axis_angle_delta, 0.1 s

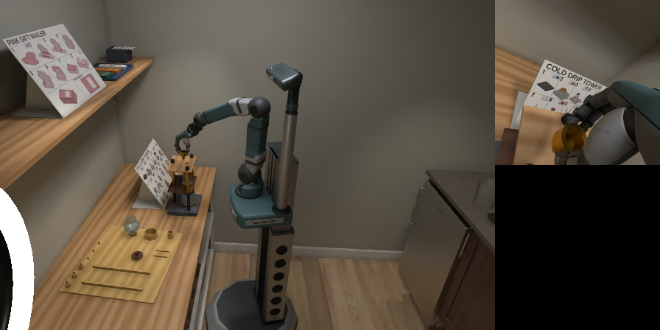R 367 -274 388, 1 1 -100, 71 -70 0, 31, tips 16 23 124, 24 69 125, 6 70 125. Base. Camera 416 1514 1252, -20 -86 -47, -98 20 4

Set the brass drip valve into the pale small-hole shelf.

position: -1.7 -4.3 -1.9; rotation: 0.00 0.00 -1.00 5.5; gripper: 1.6; thumb: 0.2 1.9 -0.5; index: -0.1 -1.1 -0.3; middle: -0.1 -0.9 -0.3
base: 0.0 0.0 0.0
